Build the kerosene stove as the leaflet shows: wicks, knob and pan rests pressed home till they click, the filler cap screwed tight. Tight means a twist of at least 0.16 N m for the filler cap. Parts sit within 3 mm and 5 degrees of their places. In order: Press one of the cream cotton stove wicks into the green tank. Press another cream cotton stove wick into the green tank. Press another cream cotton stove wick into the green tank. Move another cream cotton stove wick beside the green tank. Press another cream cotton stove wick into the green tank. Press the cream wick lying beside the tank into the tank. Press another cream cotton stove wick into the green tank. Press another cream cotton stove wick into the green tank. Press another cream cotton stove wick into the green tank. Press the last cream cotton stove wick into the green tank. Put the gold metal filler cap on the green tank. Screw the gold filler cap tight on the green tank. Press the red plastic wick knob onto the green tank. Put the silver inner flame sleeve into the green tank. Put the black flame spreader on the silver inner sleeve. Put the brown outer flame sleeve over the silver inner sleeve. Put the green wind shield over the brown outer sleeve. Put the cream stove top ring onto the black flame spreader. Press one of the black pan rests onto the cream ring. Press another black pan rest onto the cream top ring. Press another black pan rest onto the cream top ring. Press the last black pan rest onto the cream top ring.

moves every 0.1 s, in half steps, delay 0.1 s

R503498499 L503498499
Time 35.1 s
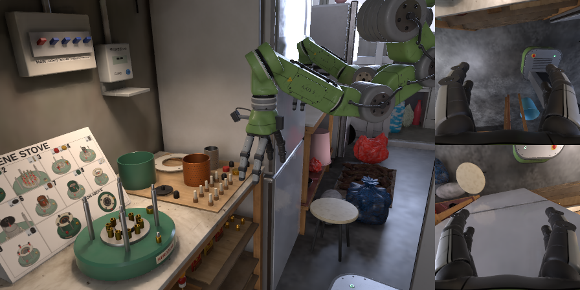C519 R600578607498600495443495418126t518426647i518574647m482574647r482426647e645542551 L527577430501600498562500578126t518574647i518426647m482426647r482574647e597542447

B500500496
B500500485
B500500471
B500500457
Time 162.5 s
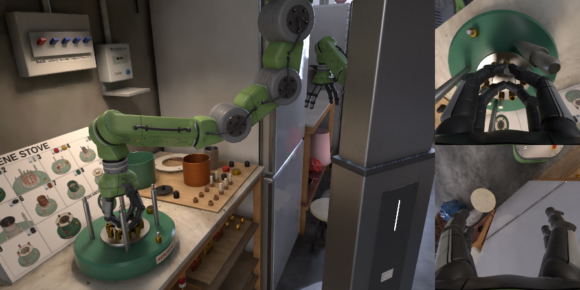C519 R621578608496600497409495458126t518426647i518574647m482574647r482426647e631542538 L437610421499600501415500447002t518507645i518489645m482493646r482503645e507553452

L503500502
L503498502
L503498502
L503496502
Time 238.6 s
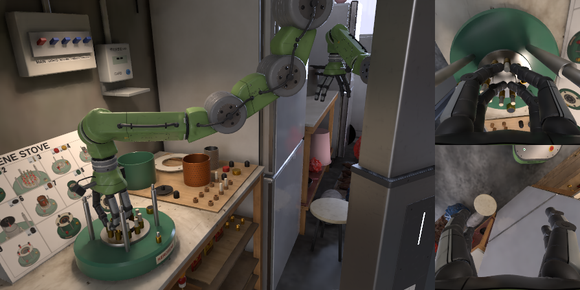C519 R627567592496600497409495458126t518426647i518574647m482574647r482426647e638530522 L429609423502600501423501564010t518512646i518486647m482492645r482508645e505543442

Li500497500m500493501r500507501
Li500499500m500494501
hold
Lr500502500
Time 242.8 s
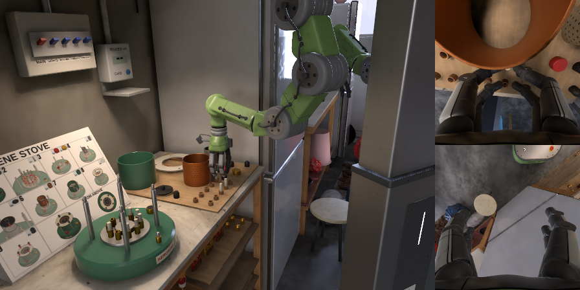C519 R627567593496600497409495458126t518426647i518574647m482574647r482426647e638530521 L499620521502600499539501592016t518516646i518484647m482484646r482516646e547556461

L501500498
hold
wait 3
L499500497
hold
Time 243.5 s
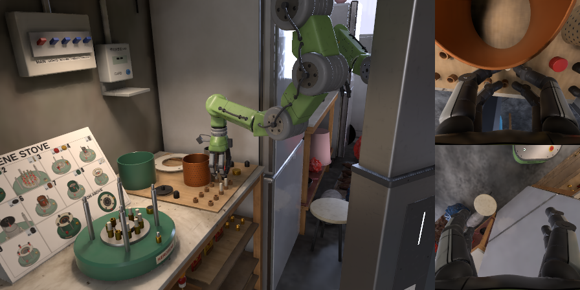C519 R627567593496600497409495458126t518426647i518574647m482574647r482426647e638530521 L498620521502600499539501592016t518516646i518484647m482484646r482516646e548557461

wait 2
L501500498
L501502498
L501504498
L503506499
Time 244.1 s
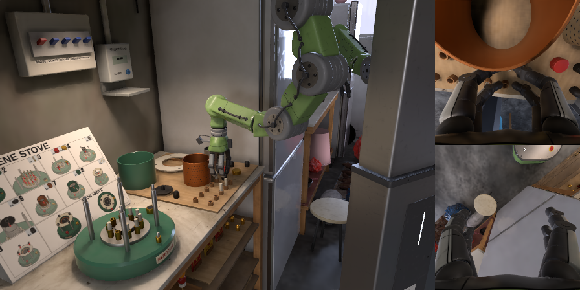C519 R627567593496600497409495458126t518426647i518574647m482574647r482426647e638530521 L498621521502600499539501592016t518516646i518484647m482484646r482516646e548557461

hold
hold
hold
Lt500496500i500506499m500505500r500496500
Li500506499
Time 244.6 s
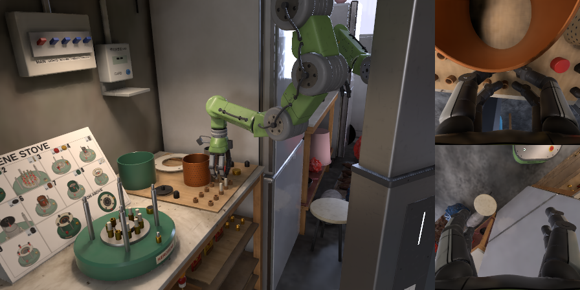C519 R627567593496600497409495458126t518426647i518574647m482574647r482426647e638530521 L499621521502600499539501592014t518515646i518485647m482485647r482515646e548557461

Lt500496500i500505500m500505500
Lt500496500i500504500m500505500r500496500
Lt500501500i500499500m500505500
Lm500505500r500496501
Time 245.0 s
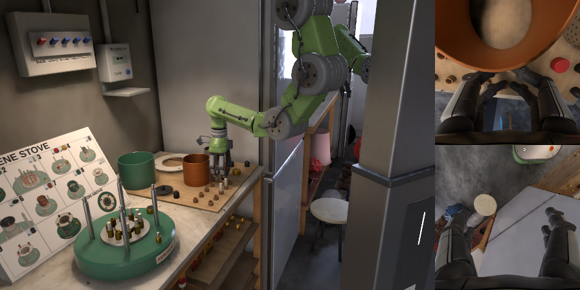C519 R627567593496600497409495458126t518426647i518574647m482574647r482426647e638530521 L499621521502600499539501592008t518512647i518488647m482492647r482510646e548557461

Lm500504500r500496501
Lr500495500
Lt500498499i500503499m500503498r500497498
Lt500494498i500508497m500508496r500492496
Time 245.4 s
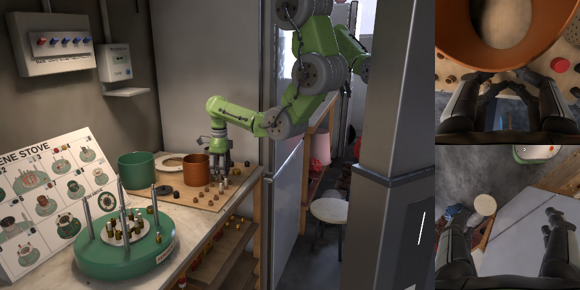C519 R627567593496600497409495458126t518426647i518574647m482574647r482426647e638530521 L499621521502600499539501592009t518513646i518488646m482494647r482507647e548557461

Lt500496500i500504500m500502499r500497499
L501496498t500499500i500501500m500503499r500497499
L501490498t500497499i500506498m500508497r500492497
L499482497t500493497i500512495m500513494r500487494
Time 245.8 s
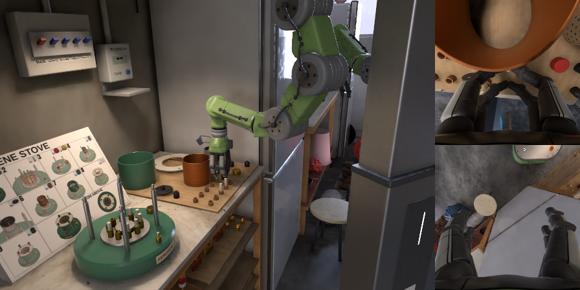C519 R627567593496600497409495458126t518426647i518574647m482574647r482426647e638530521 L499621521502600499538500592007t518512646i518489646m482495646r482507647e548557461

L499474497t500493496i500512494m500513493r500486493
L499472497t500491496i500512494m500514493r500485493
L501472498i500512495m500514494
L500476500
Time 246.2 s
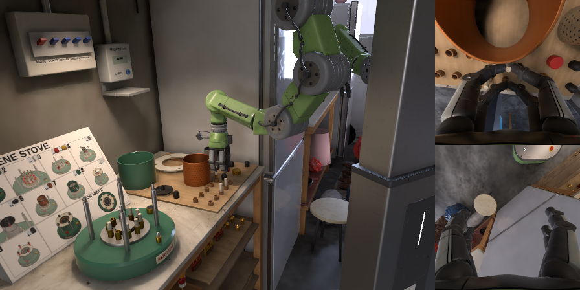C519 R627567593496600497409495458126t518426647i518574647m482574647r482426647e638530521 L499615521501600499539500592005t518511646i518490646m482495646r482506646e548555461

L501480498
L501486498
hold
hold
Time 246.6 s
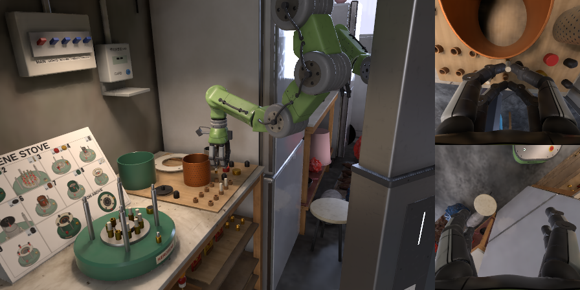C519 R627567593496600497409495458126t518426647i518574647m482574647r482426647e638530521 L499612521502600499538500592005t518511646i518490646m482496647r482507646e548555461

hold
L499480497
L497462494
L487452479500492500500
L474452457500482500500
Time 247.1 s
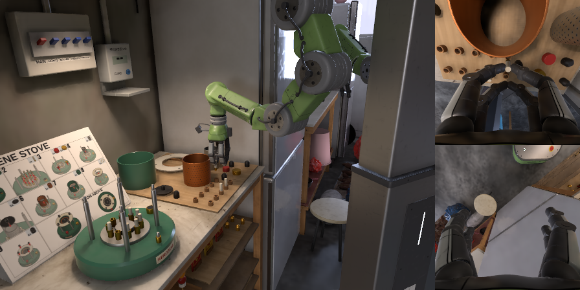C519 R627567593496600497409495458126t518426647i518574647m482574647r482426647e638530521 L498607520501600499538500593005t518511646i518490646m482496647r482507646e548553460

L460458438500474500500
L450466426498468499500
L445478423498466499500
L444486424498464499500
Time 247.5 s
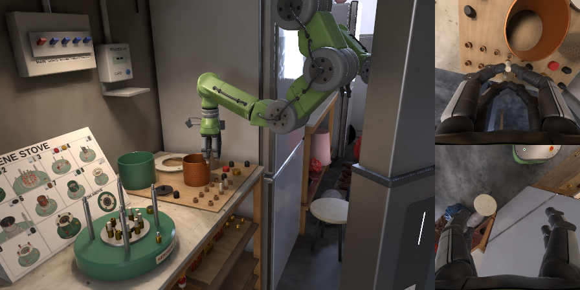C519 R628567592496600497409495458126t518426647i518574647m482574647r482426647e638530521 L489599507502600500518500598005t518511646i518490646m482496647r482507646e548550458

L444490429498464499500
L444490429497464501500
L444490429499464502500
L445488427499464502500
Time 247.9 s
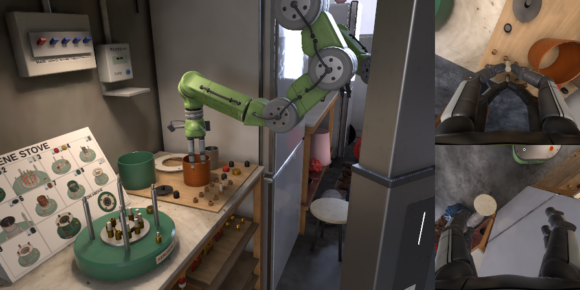C519 R627567593496600497409495458126t518426647i518574647m482574647r482426647e638530522 L477597491503600500492500600005t518511646i518490646m482496647r482507646e544550458

L445490427497464501500
L447490428497466501500
L447490428499466502500
L445488427499464502500
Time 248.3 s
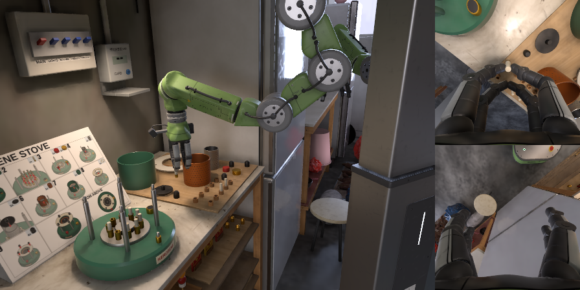C519 R627567592496600497409495458126t518426647i518574647m482574647r482426647e638530522 L465595476503600501466500594005t518511646i518490646m482496647r482507646e537548457

L444488429499464502500
L444488429499464502500
L444488429497466501500
L444488429497466501500
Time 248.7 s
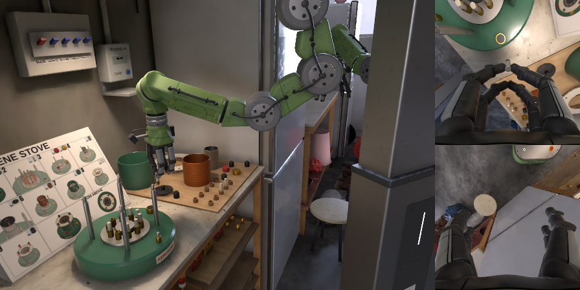C519 R627567593496600497409495458126t518426647i518574647m482574647r482426647e638530522 L452593460502600501442500582005t518511646i518490646m482496647r482507646e526546455

L447490428499464502500
L447488428499464502500
L444490429499466502500
L441494430499468502500
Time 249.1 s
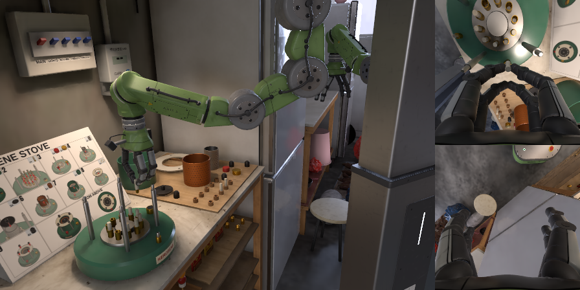C519 R627567592496600497409495458126t518426647i518574647m482574647r482426647e638530522 L440591445502600501423501564005t518511646i518490646m482496647r482507646e514543450

L437504429499474502500
L439516433499478502500
L459536456499486502500
L483550481501494503500
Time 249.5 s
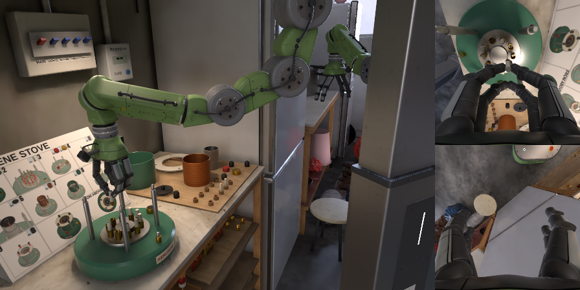C519 R627567592496600497409495458126t518426647i518574647m482574647r482426647e638530522 L427593430503600502412502548005t518511646i518490646m482496647r482507646e501539444

L499548495
L502534501498500503500
L503516502
hold
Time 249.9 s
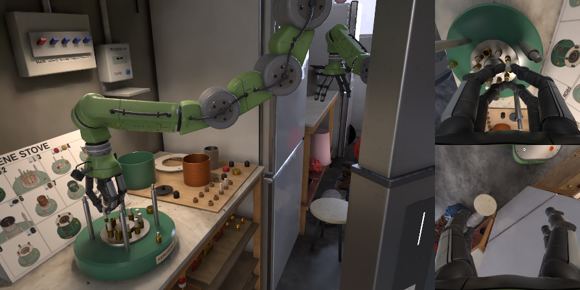C519 R627567592496600497409495458126t518426647i518574647m482574647r482426647e638530522 L426602429502600501411501546005t518511646i518490646m482496647r482507646e501541444

hold
hold
hold
L504498500
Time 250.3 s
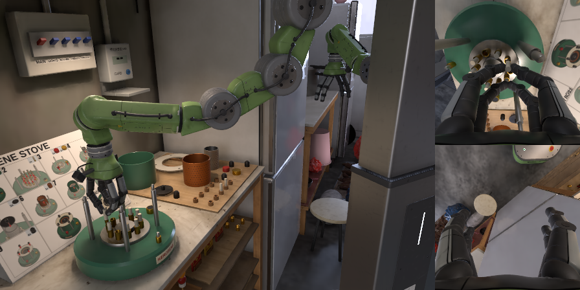C519 R627567592496600497409495458126t518426647i518574647m482574647r482426647e638530522 L426603429502600501412501547005t518511646i518490646m482496647r482507646e502541444

hold
hold
hold
L504500500502504501500
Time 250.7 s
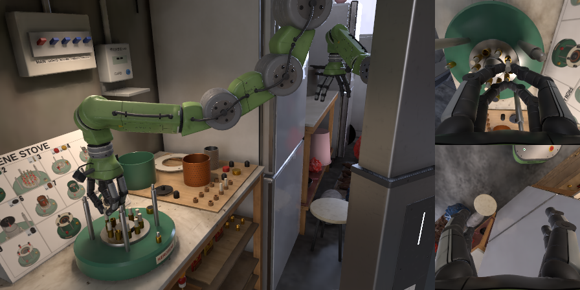C519 R627567592496600497409495458126t518426647i518574647m482574647r482426647e638530522 L426602429502600501412501547005t518511646i518490646m482496647r482507646e502542444

L506502501502510501500
L504502500
L502502501
L502504501
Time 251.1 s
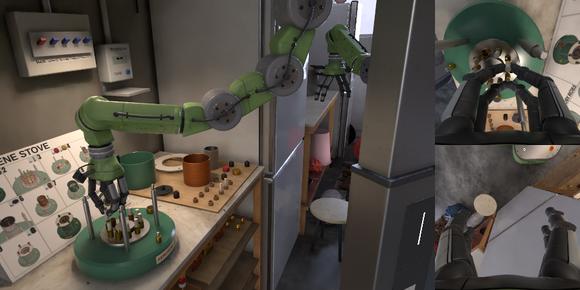C519 R627567592496600497409495458126t518426647i518574647m482574647r482426647e638530522 L426603430501600502414500551005t518511646i518490646m482496647r482507646e503542444

L503506499
L503506499
L503506499
L503508499
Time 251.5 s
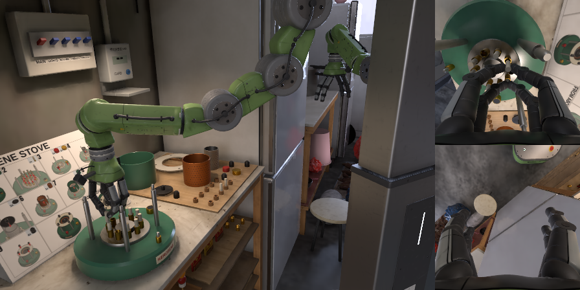C519 R627567592496600497409495458126t518426647i518574647m482574647r482426647e638530522 L426605430501600502414500550005t518511646i518490646m482496647r482507646e503543444

L503512499
L503512499
L503510499
L503508499
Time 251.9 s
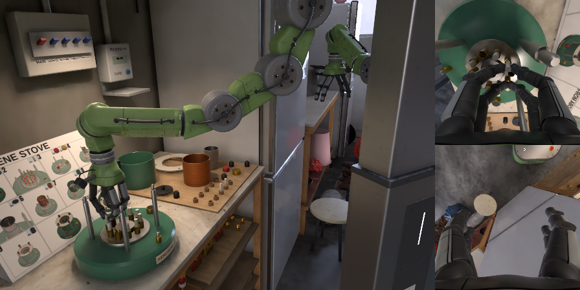C519 R627567592496600497409495458126t518426647i518574647m482574647r482426647e638530522 L426607430501600502414500550005t518511646i518490646m482496647r482507646e502543444

hold
hold
hold
Lt500486494i500521490m500522488r500477488
L503500499t500479489i500531482m500532479r500467479
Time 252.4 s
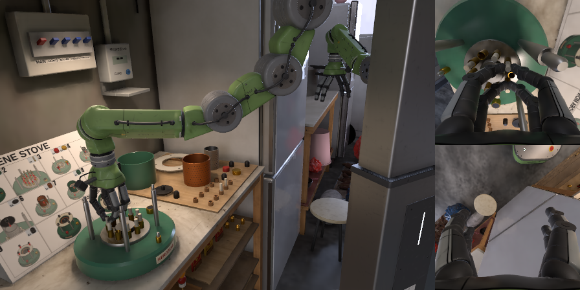C519 R627567592496600497409495458126t518426647i518574647m482574647r482426647e638530522 L426608430501600502414500550005t518511646i518490646m482496647r482507646e503543444

L503502499t500478488i500532480m500533477r500466477
L503502499m500533477
L503502499
L503504499t500478488
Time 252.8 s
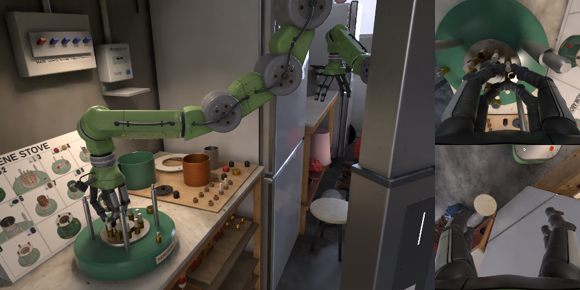C519 R627567592496600497409495458126t518426647i518574647m482574647r482426647e638530522 L426609430501600502414500550003t518510646i518491645m482496646r482506646e502543444

L503506499
L503508499
L504512500
L503514502
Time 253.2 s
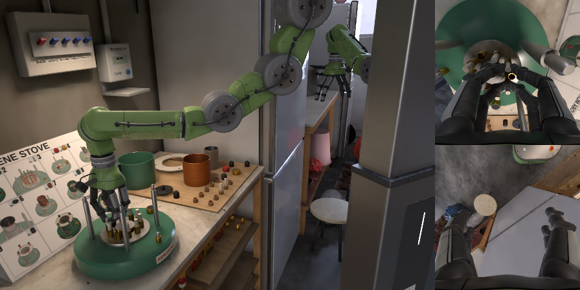C519 R627567592496600497409495458126t518426647i518574647m482574647r482426647e638530522 L426609429501600502414500550003t518510645i518491645m482496646r482506646e502544444

L503518502
L504520500
L504520500
hold
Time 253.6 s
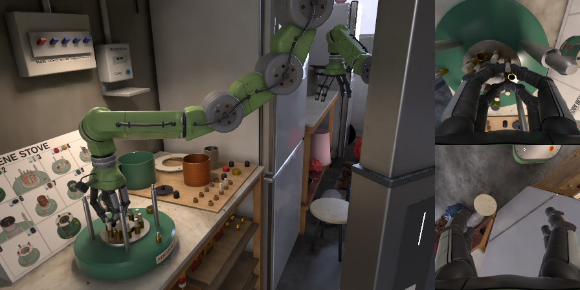C519 R628567593496600497409495458126t518426647i518574647m482574647r482426647e638530522 L426610429500600501414500550003t518509645i518491645m482496646r482506646e503544444

hold
L504514500
L504510500
L504506500
L504502500
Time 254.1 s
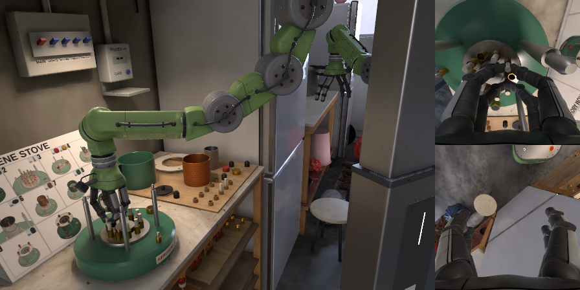C519 R627567592496600497409495458126t518426647i518574647m482574647r482426647e638530522 L426610429500600501414500550003t518510645i518491645m482496646r482506646e503544444

L504500500
L504500500
L504498500
hold
hold
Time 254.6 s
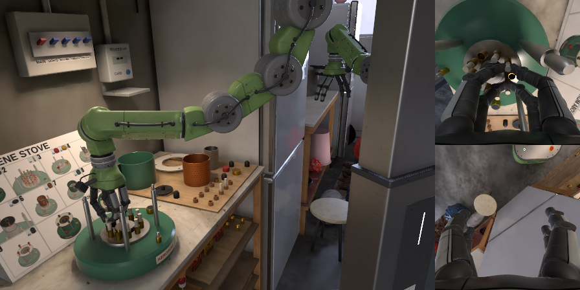C519 R627567592496600497409495458126t518426647i518574647m482574647r482426647e638530522 L426609429501600502414500550003t518510645i518491645m482496646r482506646e503544444

hold
hold
L503498499
hold
hold
L503496499
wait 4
L502496501
hold
L500496500
hold
hold
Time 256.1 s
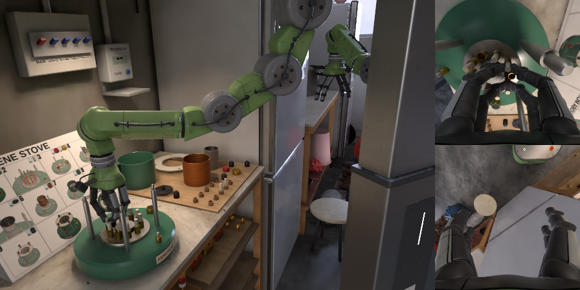C519 R627567592496600497409495458126t518426647i518574647m482574647r482426647e638530522 L426609429502600502414500550003t518510645i518491645m482496646r482506646e502543444

hold
hold
L503498499
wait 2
Lt500489495i500517492m500518490r500481491
Lt500501500i500501500m500501500r500499500
Li500499500m500499500r500501500
Lt500501500i500499500m500499500r500501500
Lt500501499i500499499m500499499r500501499
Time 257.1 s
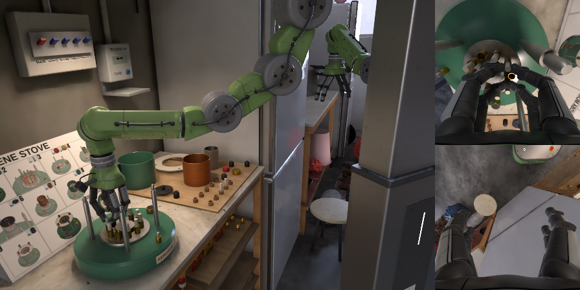C519 R627567592496600497409495458126t518426647i518574647m482574647r482426647e638530522 L426609430501600502414500550008t518512646i518488646m482494647r482508647e502543444

Lt500502499i500498499m500498499r500502499
Lt500503500
Lt500501500
Lt500500501i500499501m500495501r500505501
Lm500493500r500505500
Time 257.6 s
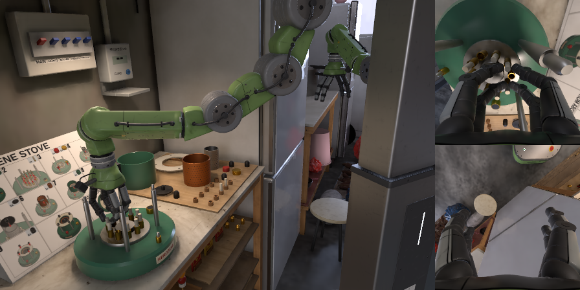C519 R627567592496600497409495458126t518426647i518574647m482574647r482426647e638530522 L426609430501600502414500550012t518514645i518486645m482492646r482510646e502543444

Lt500500501m500494500r500504500
Lt500501501
hold
L501496498i500499500
L501490498
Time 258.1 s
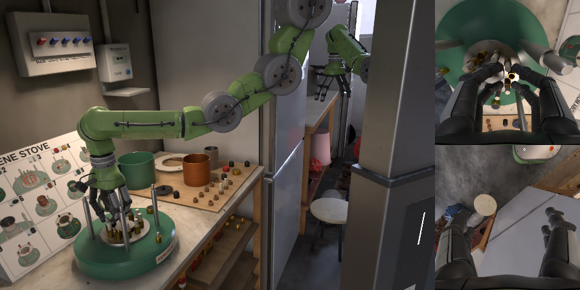C519 R627567592496600497409495458126t518426647i518574647m482574647r482426647e638530522 L426609430501600502414500550013t518515647i518486646m482485646r482515646e502543444

L503482499
L503474499
L503468499
L503458499
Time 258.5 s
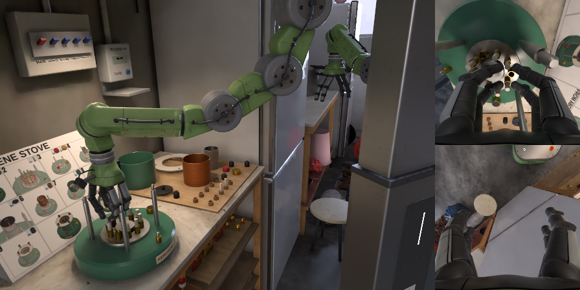C519 R627567592496600497409495458126t518426647i518574647m482574647r482426647e638530522 L426605429501600502414500550014t518515647i518485646m482485646r482515646e502542444

L504446500
L507428504
L525430521501498498500
L550448545499494497500
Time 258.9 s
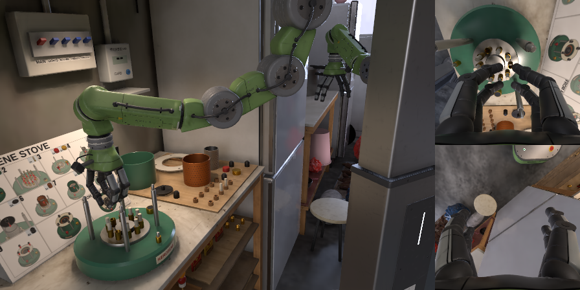C519 R627567592496600497409495458126t518426647i518574647m482574647r482426647e638530522 L427593430501600502414500550014t518515647i518485646m482485646r482515646e504540445

L569472565498490499500
L576490573500490500500
L575502575501488498500
L572514576502488497500
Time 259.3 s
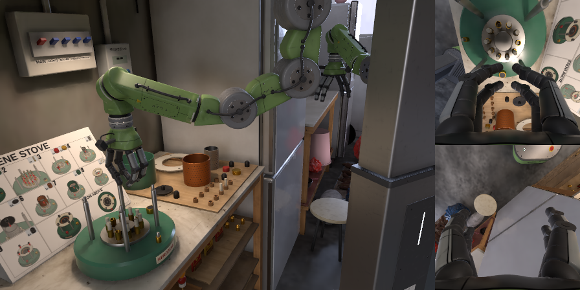C519 R627567593496600497409495458126t518426647i518574647m482574647r482426647e638530522 L441588444500600501410499544014t518515647i518485646m482485646r482515646e518545451

L568520578502488497500
L566522577501486498500
L566522577501486498500
L571524577501486498500
